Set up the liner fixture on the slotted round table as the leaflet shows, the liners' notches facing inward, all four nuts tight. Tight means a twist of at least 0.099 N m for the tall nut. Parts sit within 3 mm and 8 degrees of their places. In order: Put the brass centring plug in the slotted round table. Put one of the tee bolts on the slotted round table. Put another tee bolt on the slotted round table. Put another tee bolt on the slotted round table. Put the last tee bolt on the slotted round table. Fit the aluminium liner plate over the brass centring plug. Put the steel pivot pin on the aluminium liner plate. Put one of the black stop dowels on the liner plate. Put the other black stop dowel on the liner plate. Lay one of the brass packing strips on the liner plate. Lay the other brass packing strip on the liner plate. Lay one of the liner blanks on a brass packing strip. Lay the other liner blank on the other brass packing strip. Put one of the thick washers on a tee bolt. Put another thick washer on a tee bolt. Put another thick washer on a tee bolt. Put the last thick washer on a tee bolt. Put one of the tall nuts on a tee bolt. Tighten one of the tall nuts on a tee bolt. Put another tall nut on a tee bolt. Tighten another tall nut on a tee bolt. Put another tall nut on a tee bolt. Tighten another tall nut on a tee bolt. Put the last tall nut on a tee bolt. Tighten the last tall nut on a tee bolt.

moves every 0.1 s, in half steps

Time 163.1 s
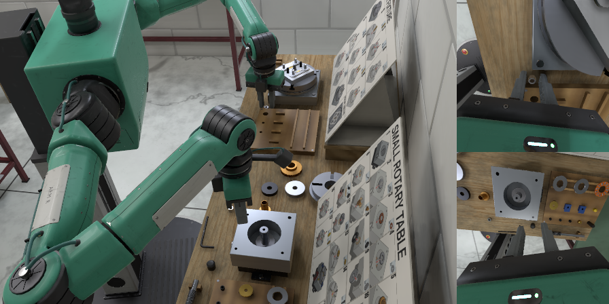C542 R482678401500600500507500400030e413642341 L502724548500600500592500462024e471653634

L497498501500500500477
hold
hold
hold
hold
hold
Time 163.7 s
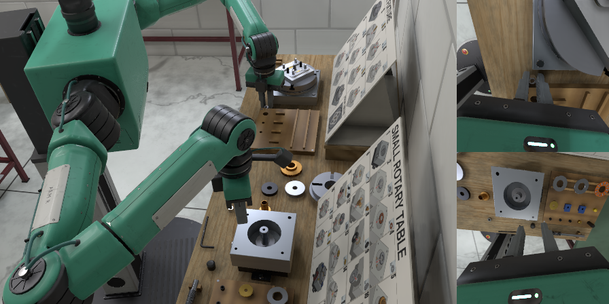C542 R482678401500600500507500400030e413642341 L502724548500600500592501462014e471653634

L499486502
L499470502
L498450504500494500500
L501436509500488500500e493468510
Re502494501 L508434521500478500500e489464515
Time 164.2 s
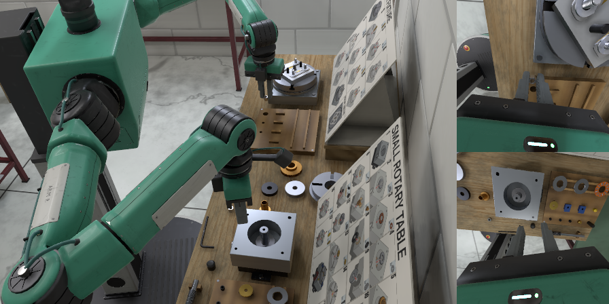C542 R482678401500600500507500400030e413641341 L502713549500600500595500467014e470648636

L520440530500470500500e485466520
L527450540500468500500
L531448544500468500500
L530450548500466500500
L530452552500466500500
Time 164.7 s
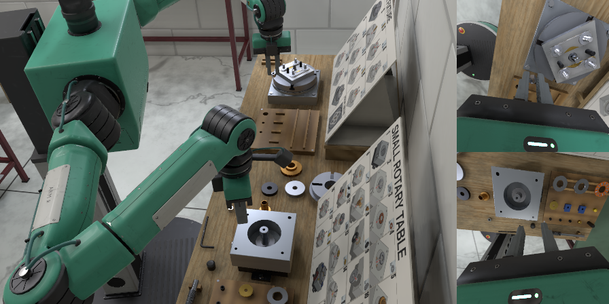C542 R482678401500600500507500400030e413642341 L510699560500600500600500497014e465641641

L532458553500466500500
L535470550501468498500
L531490544501476498500
L522508535500484500500
L511516520500490500500
